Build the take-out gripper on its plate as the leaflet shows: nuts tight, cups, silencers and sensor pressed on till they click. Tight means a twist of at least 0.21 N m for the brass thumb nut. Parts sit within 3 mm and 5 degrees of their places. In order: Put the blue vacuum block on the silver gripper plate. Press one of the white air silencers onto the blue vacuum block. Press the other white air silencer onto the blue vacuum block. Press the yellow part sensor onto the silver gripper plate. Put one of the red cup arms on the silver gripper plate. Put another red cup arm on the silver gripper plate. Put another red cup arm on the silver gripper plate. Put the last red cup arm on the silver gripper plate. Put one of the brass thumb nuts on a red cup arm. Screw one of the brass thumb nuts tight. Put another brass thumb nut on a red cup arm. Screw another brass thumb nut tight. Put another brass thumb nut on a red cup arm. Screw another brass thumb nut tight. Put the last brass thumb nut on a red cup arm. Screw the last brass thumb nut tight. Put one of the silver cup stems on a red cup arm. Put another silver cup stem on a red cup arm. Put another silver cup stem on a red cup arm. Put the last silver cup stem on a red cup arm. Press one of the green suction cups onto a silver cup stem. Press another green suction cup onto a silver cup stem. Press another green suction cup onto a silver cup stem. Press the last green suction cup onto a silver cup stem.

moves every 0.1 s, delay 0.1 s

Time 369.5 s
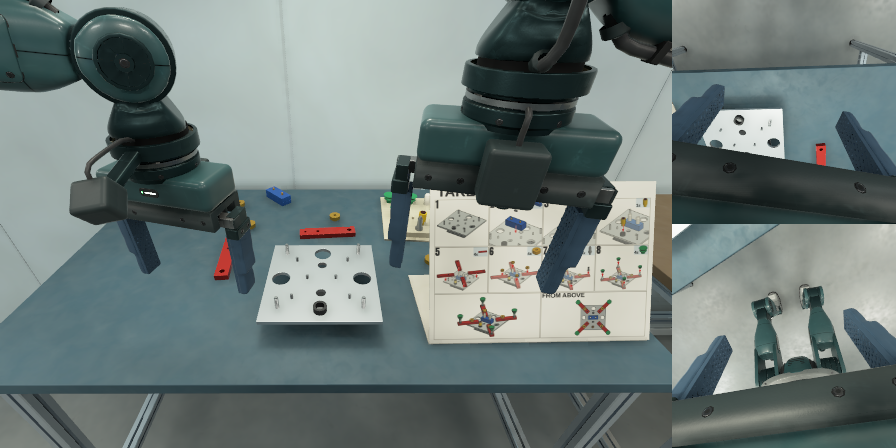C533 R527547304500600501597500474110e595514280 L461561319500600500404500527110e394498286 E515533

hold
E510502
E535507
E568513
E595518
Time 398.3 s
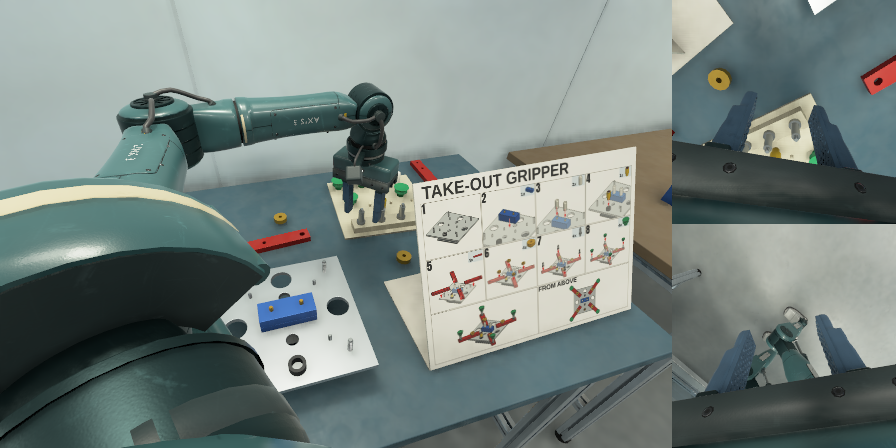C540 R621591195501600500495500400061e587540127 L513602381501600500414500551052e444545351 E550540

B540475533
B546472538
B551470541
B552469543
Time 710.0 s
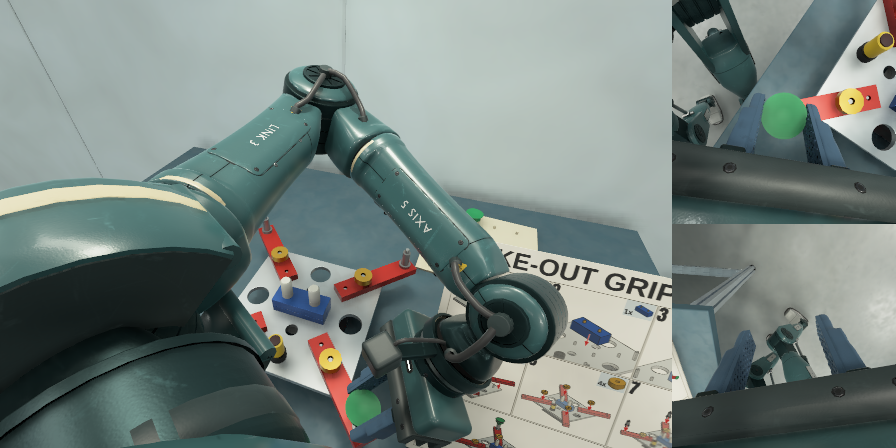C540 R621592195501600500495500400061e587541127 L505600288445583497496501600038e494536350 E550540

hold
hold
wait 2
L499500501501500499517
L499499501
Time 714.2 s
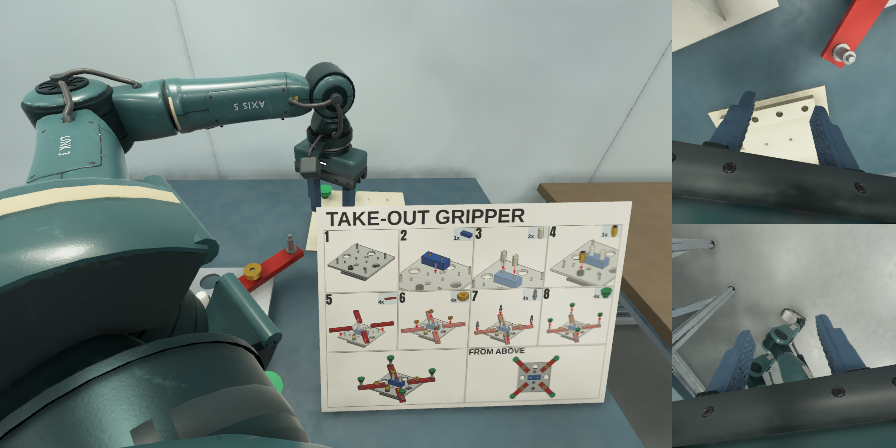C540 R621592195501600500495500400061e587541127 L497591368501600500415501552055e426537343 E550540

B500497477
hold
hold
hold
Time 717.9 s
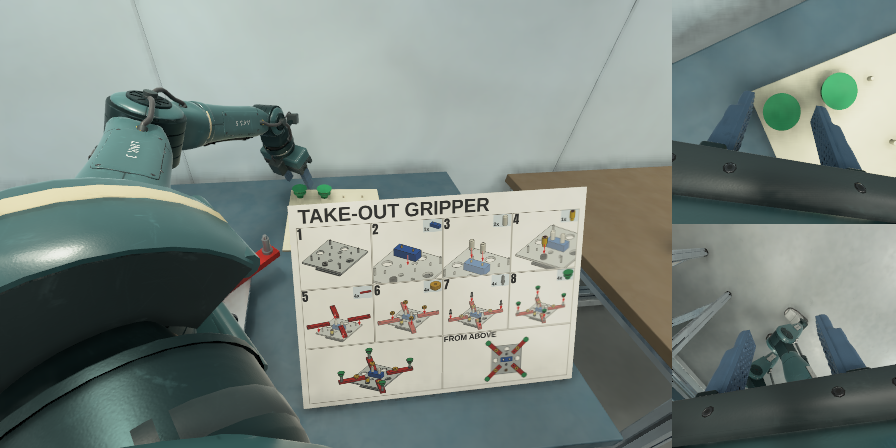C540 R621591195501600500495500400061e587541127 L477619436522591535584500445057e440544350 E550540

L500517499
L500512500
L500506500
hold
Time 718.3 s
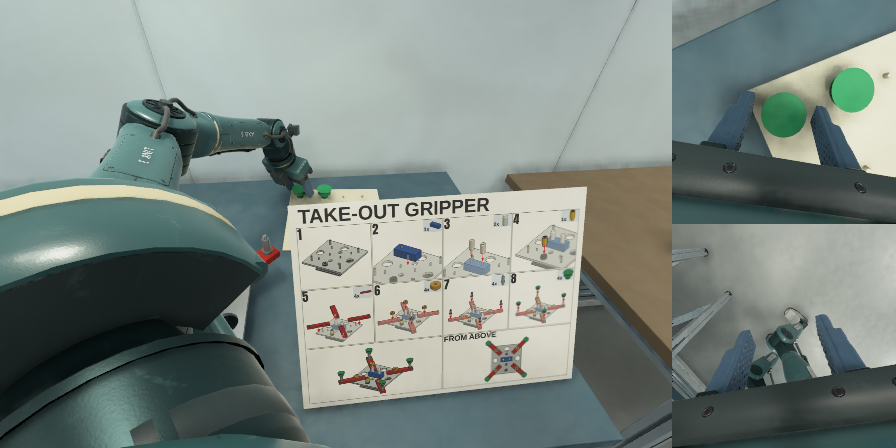C540 R621591195501600500495500400061e587541127 L477625435522591535584501445057e442546350 E550540

hold
L499499500500499501460
L500500500500499500460
L500500500500500500460
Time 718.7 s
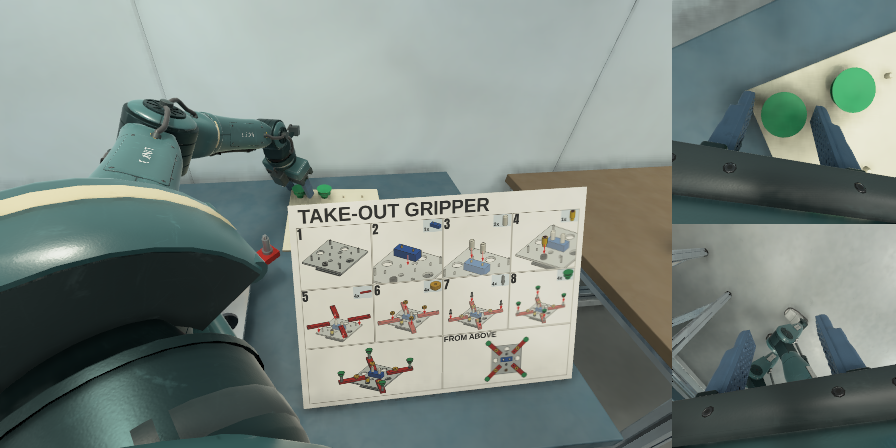C540 R621591195501600500495500400061e587541127 L477625435522591535584501446047e442546350 E550540

L500500500500500500460
L500500500500500500461
hold
hold
hold
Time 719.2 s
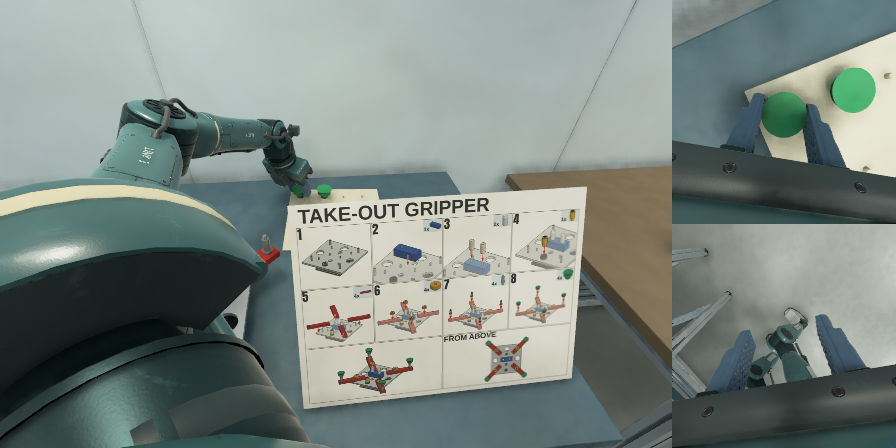C540 R621591195501600500495500400061e587541127 L477625435522591535584501446038e442546350 E550540

L501496500
L500491499499501500500
L495488496499503500500
L489486491500507500500
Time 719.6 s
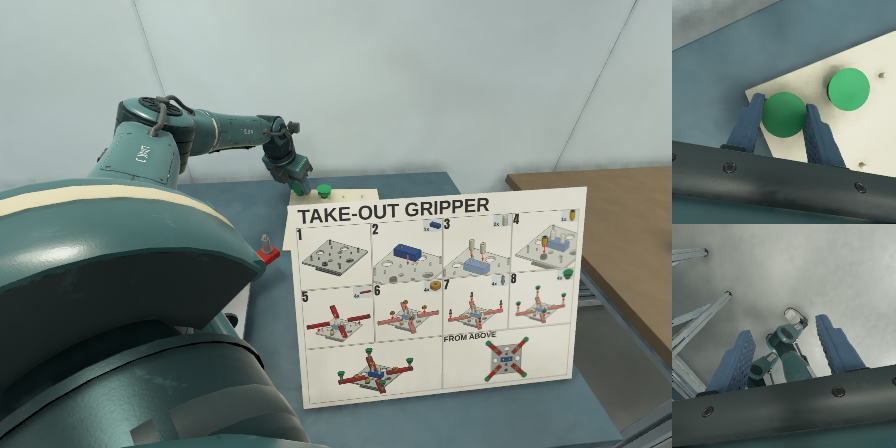C540 R621591195501600500495500400061e587541127 L476622435522591534583501445038e441545350 E550540

L478484482500513499500
L467483473500519499500
L458483465500524500500
L455484460499526500500
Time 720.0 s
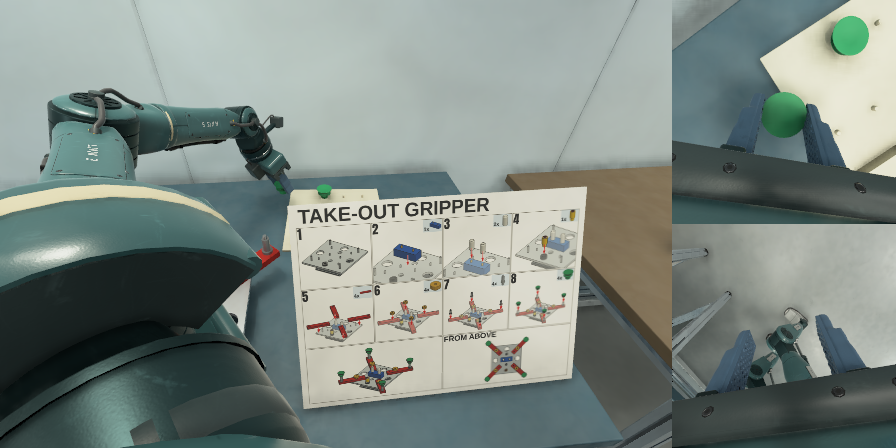C540 R621591195501600500495500400061e587541127 L462614423531591528565501424038e422541341 E550540

L454485458499527500500
Re500499500 L454485459499528500500e467500469
L453484460499528499500
L453484460499528499500
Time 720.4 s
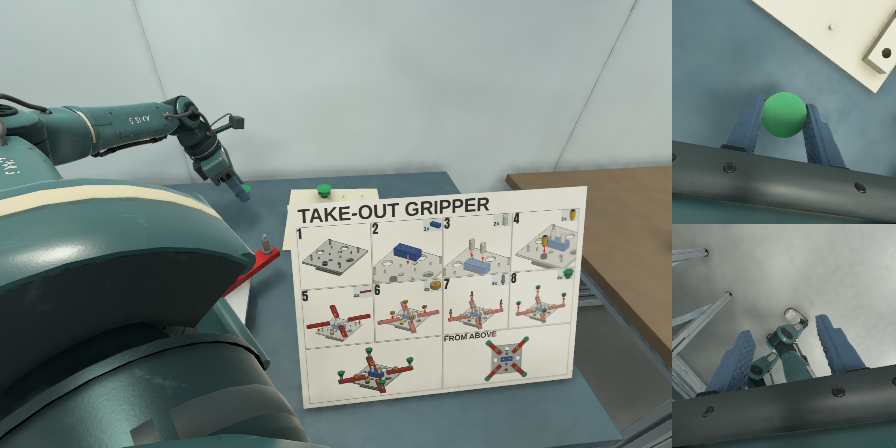C540 R621591195501600500495500400061e587540127 L442607405539591512529501404038e407540327 E550540

L453484459499528500500
Re500499500 L452485458500527500500e483501475
L451485457500527500500e484500476
L451485458499528500500e489497479
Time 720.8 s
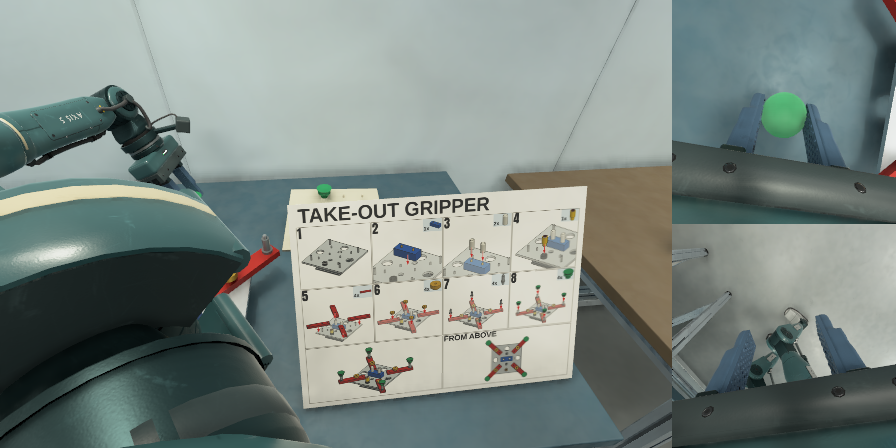C540 R621591195501600500495500400061e587540127 L421600387541591496488501401038e399540315 E550540

L450485458499528501500e491497483
L451486461499527500500e493497485
L455487465499525500500
L462488470499522500500
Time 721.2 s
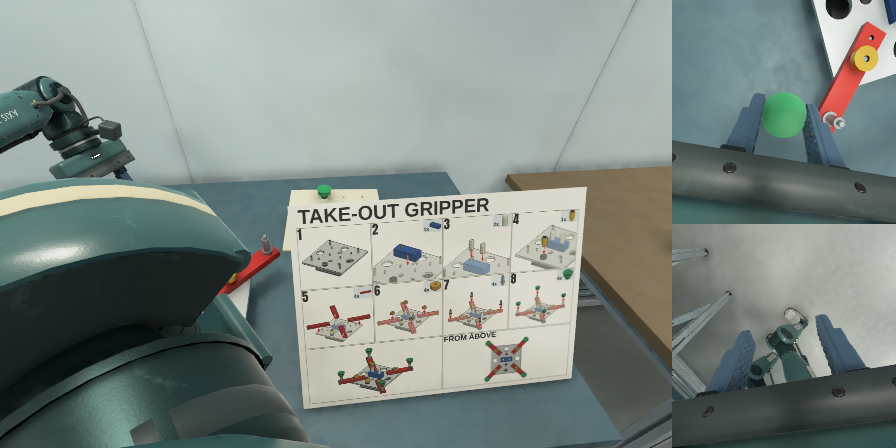C540 R621592195501600500495500400061e587540127 L400594370536591480450501414038e396538308 E550540

L471490477499516501500
L481494484500511501500e498489495
L490501492e499492498
Re500503500 L497507497e499497501
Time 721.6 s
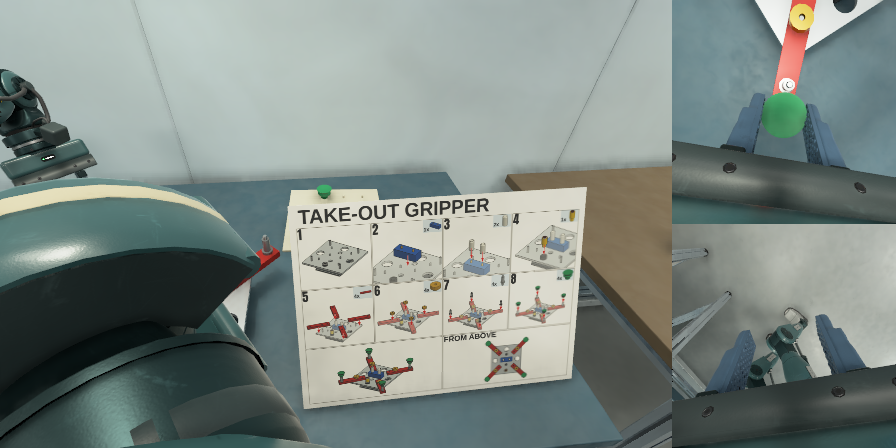C540 R621592195501600500495500400061e587540127 L390592362531591474435500424038e395534305 E550540

L500508500
L500505500
hold
hold
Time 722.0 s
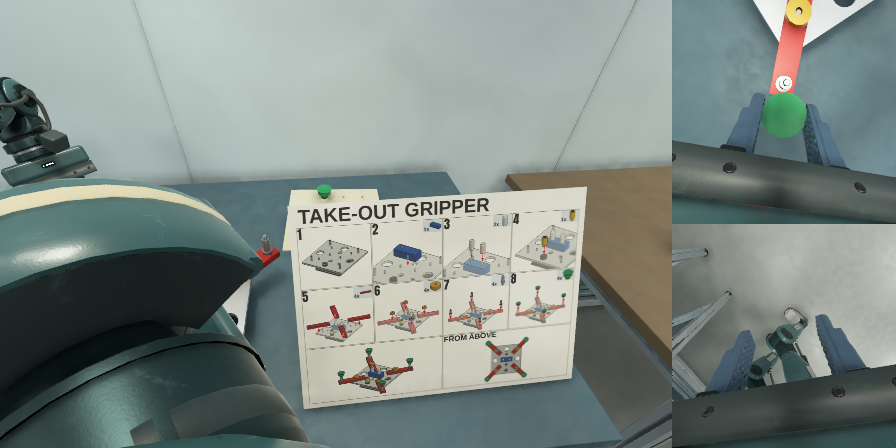C540 R621591195501600500495500400061e587541127 L390594362531591474435500424038e395534305 E550540

hold
L501501500
L503501498
L505500496
L505500496
L504500497
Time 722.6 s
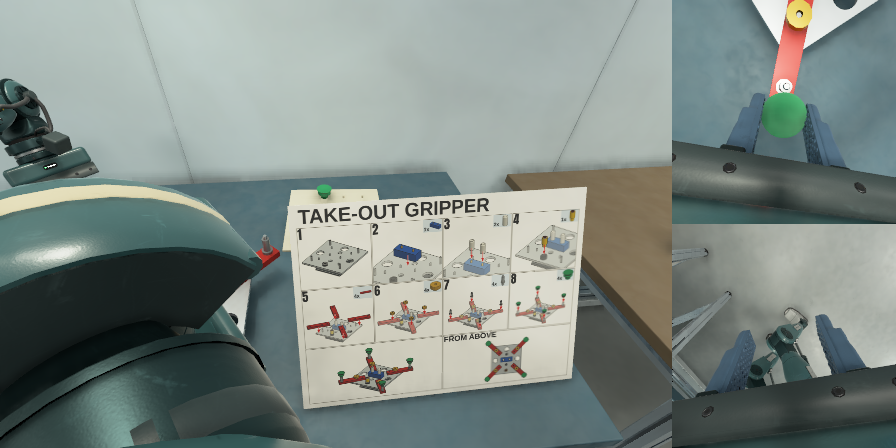C540 R621591195501600500495500400061e587541127 L392594361531591474435500424038e394534304 E550540

L504500497
L504500496
L504500496
L503500497
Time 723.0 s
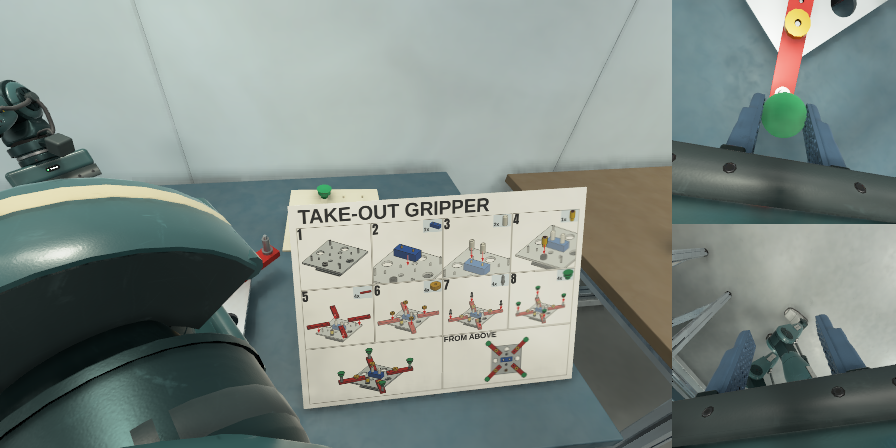C540 R621591195501600500495500400061e587541127 L394595359531591474435500424038e393534301 E550540

L503500497
L504501497
L504501497
L504501497
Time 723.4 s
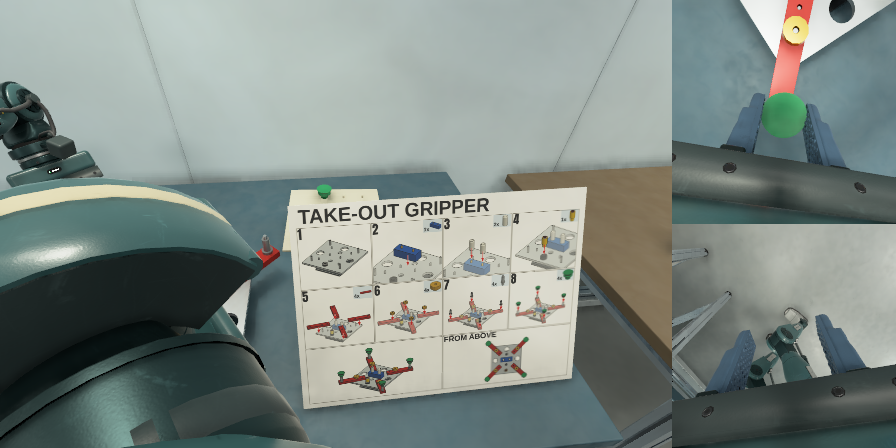C540 R621591195501600500495500400061e587541127 L395595358531591474435500424038e393534300 E550540

L503502497
L502503498
L500504499
L500505499
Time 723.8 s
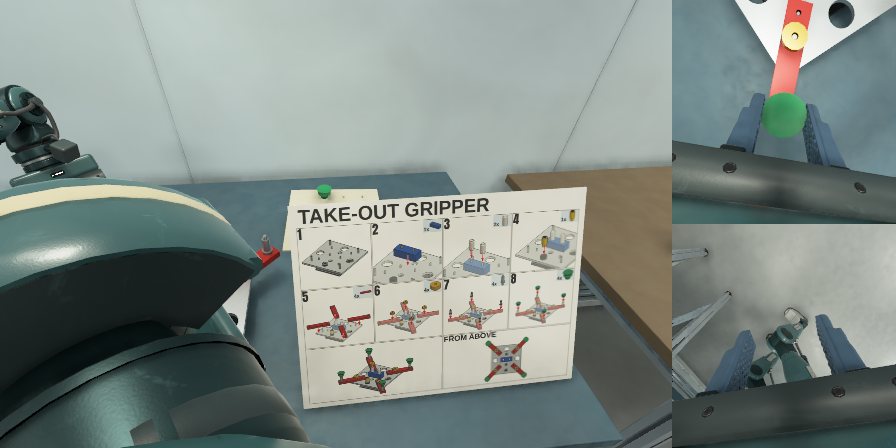C540 R621591195501600500495500400061e587541127 L396596357531591474435500424038e392534299 E550540

L500505499
L500505500
L500505500
L500505500
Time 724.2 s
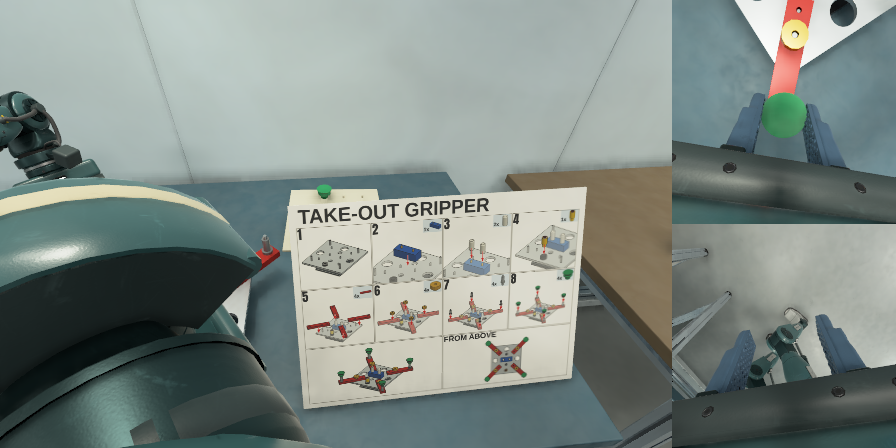C540 R621591195501600500495500400061e587541127 L396598357531591474435500424038e392534299 E550540

L500505500
L500505500
L500505500
L500505500
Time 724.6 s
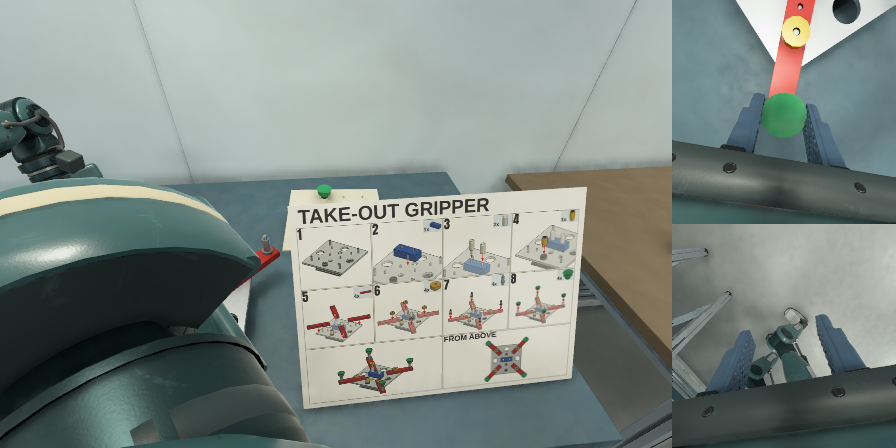C540 R621592195501600500495500400061e587541127 L396600357531591474435500424038e392535299 E550540

hold
hold
L501503500
L501502500500500500517
hold
